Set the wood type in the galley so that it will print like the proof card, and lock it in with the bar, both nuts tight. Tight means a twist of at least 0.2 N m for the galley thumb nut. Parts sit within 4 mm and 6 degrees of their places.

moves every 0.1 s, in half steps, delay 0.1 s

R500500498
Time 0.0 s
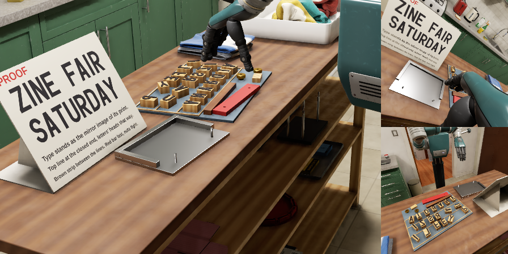C524 R514606568500600500427500568096t515488623i521606624m504606625r487607622l472604602e559555629

Rm500498500
Ri498500500m500481499r500489501l500498501
Ri496500500m500456485r500458494l502476507
Ri495500500m502446462r502437467l506446496
Rm502461457r503451448l507440468
Ri498500500m502484470l505463455
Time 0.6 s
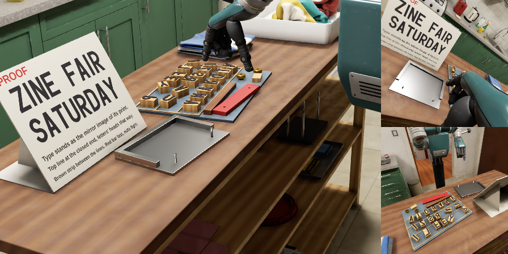C524 R514606568500600500427500568073t515488623i516604624m505547590r489542589l477548596e559555629

Rl501490466
Rm500499494
Rm500500496r500500498l500502495
Rm500500497r500501496l501501497 B504500505
B513499518
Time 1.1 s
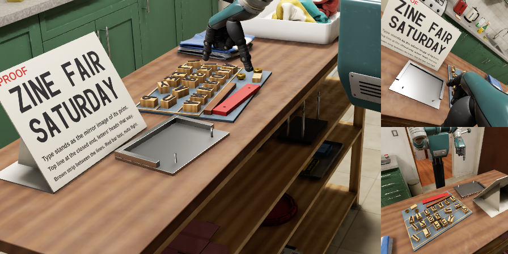C524 R514606568500600500427500568072t515488623i515606624m506544575r490540569l479539561e559555629

Rr500500498l500500499 B526499536
Rr500500499 B538499552
B545499561
B546499562
B541499556
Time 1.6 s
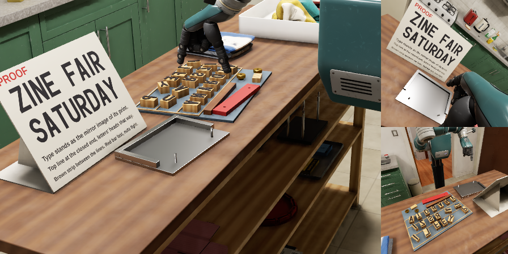C524 R496607565500600499416500554072t515488623i515606624m506544574r490540566l479539560e531555633

B532499543
B518499526
hold
hold
hold
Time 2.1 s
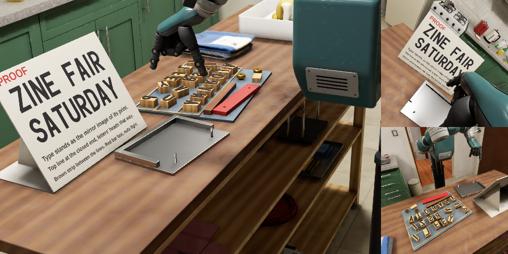C524 R489606561500600500412500547072t515488623i515606624m506544574r490540566l479539560e517554632

hold
hold
hold
hold
hold
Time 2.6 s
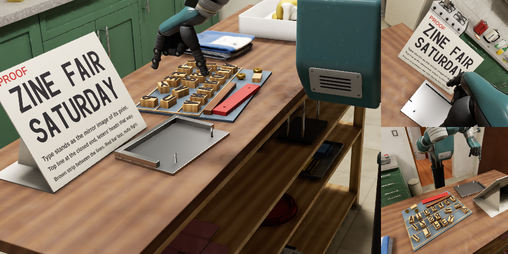C524 R489606562500600500412500547072t515488623i515606624m506544574r490540566l479539560e518555632

R500502508t500501500i500499500e508496512
R499508522t500502501i500498501e516488522
R497516542500498500500t500510503i500491503m500500499r500500499l500500499e531474537
R496520554t500504501i500497501m501500500l501500500e536480551
R495526571500496500500t500501500m500499500
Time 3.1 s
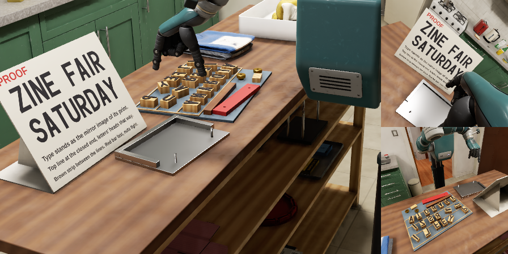C524 R488609569500600500411500546062t515494625i515599626m506544574r490540566l479539559e523551639

R494532583500496500500t500500499i500499500m500500501
R496538595500496500500t500504501i500495501m499500500
R499538598500496500500t500514502i500485502m500500497r500500498l500500498
R506538595500494500500t500504500i500497500m500500499r500500501l499500500e568532584
R509538592502494500500t500508501i500494501m500500499r500500499l500500499
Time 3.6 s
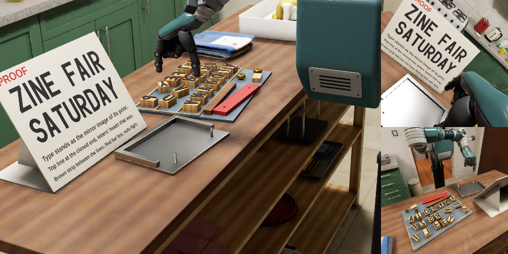C524 R487618593500600499410501543049t515503626i515590627m506543573r490540565l479539559e536559660

R511536592502496500500t500494499i500506499m500500502r500500501l500500501
R511536592500496500500t500499499i500501499
R515532593500496500500i500503498
R517530590502496500500t500503499i500497499e596532556
R521530584502494500500t500503500i500497500
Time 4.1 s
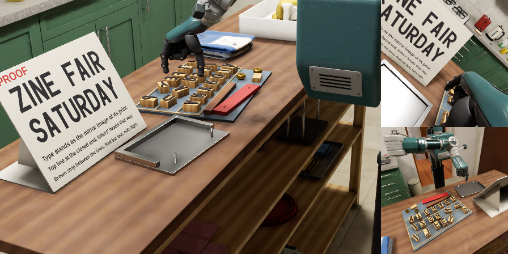C524 R490627617500600500408500539051t516502625i515592625m506543574r490540566l479539560e557568677

R521530582t500504500i500495500
R523528583500496500500t499505500i499495500e599528534
R527528584500496500500t499506500i499496500
R532526581500494500500t500504500i500495500
R536528577t500506500i500495500
